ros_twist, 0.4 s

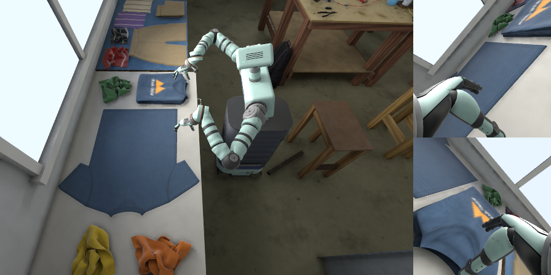R 542 -192 909, 0 0 -100, 100 0 0, 81, tips 13 -10 103, 18 89 104, 3 89 105. L 505 242 908, 0 0 -100, -100 0 0, 81, tips 13 10 103, 18 -89 104, 3 -89 105. Base. Camera 452 936 1932, -6 -53 -85, -100 2 6

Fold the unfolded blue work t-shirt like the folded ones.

right_twist: {linear: {x: 0.001, y: 0.004, z: 0.000}, angular: {x: 0.00, y: 0.00, z: 0.00}}
right_gripper: {position: 0.081}
right_thumb: {thumb_x: 0.000, thumb_y: 0.000, thumb_z: 0.000}
right_index: {index_x: 0.000, index_y: 0.000, index_z: 0.000}
right_middle: {middle_x: 0.000, middle_y: 0.000, middle_z: 0.000}
left_twist: {linear: {x: 0.001, y: 0.004, z: -0.002}, angular: {x: -0.01, y: 0.00, z: 0.00}}
left_gripper: {position: 0.081}
left_thumb: {thumb_x: 0.000, thumb_y: 0.000, thumb_z: 0.000}
left_index: {index_x: 0.000, index_y: 0.000, index_z: 0.000}
left_middle: {middle_x: 0.000, middle_y: 0.000, middle_z: 0.000}
cmd_vel: {linear: {x: -0.064, y: 0.221}, angular: {z: 0.042}}
